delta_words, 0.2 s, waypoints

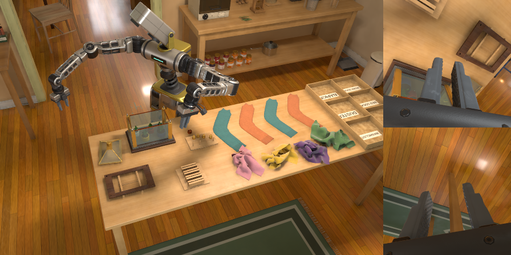R -783 1361 1582, 0 100 0, 58 0 82, 40. L -11 1132 1185, -23 96 -18, -73 -29 -62, 14. Base. Camera 1449, 2 69 72, 100 -3 0

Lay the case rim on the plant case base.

R right 1 near 2 tipaway 0 L right 1 ccw 1 B500500589
